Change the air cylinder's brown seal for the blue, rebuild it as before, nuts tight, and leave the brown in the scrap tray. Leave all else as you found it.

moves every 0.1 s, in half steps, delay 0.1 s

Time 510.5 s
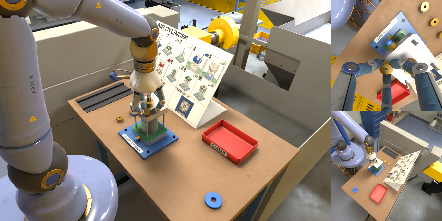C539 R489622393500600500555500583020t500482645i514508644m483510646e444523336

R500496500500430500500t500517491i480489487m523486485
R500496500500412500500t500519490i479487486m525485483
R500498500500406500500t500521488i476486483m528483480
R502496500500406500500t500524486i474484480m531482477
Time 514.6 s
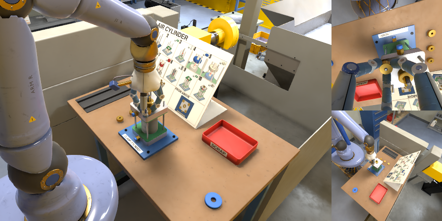C539 R489622393500600500488500599020t500481646i514508645m483510646e444523335

R502500502500444500500
R502500502500480500500t500517491i481490488m521487486
Rm520487487
hold
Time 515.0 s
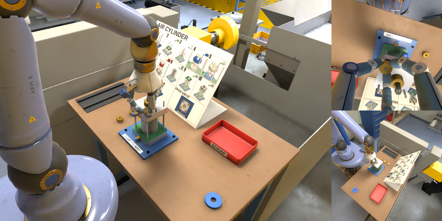C539 R489622393500600500456500590020t500481646i514507645m484510646e444523335

Rt500514493i484492491m516489490
Rt500505498i494497497m506496497
Rt500499500i501500500m499500500
Rt500499500i501501500m499501500
Rt500499500i501501500m499501500
R500500500t500499500i501501500m498501500
Rt500497500i502502500m497502500
hold
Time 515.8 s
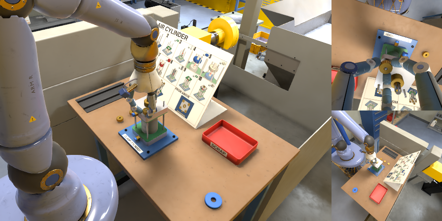C539 R489622393500600500456500590027t500477646i517509645m481511646e444523335

Ri502502500
Ri503502500m498501500
R500500500500504500500t500499500i503502500
R500500500500534500500i503502501
R502500500500570500500
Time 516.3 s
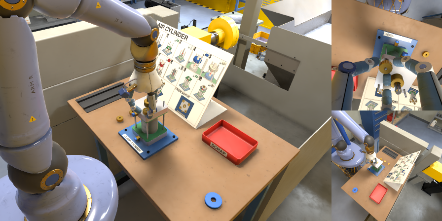C539 R489622393500600500460500592033t500475646i521511645m479513646e444523335

R502500500500590500500m499500501
R500500500500594500500
R500500500500592500500
R500500500500586500500
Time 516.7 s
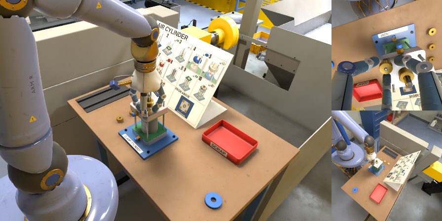C539 R489622393500600500526500597035t500475646i522512646m477513647e445523336

R500500502500554500500
R498500500500520500500
hold
R500498500
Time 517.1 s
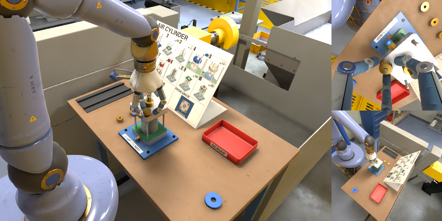C539 R489622393500600500557500582035t500475646i522512646m477513647e445523336

Rt500501500i498500500m502499499
Rt500504500i496498500m505497499
Rm505497500
Rt500504500i496498500
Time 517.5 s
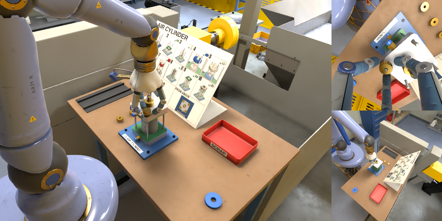C539 R489622393500600500556500583030t500477646i520512646m480511646e445523336

Ri496498499m503498499
Rt500513494i483490491m517490490
Rt500517491i479488486m522487486
Rt500513494i485491491m517490490
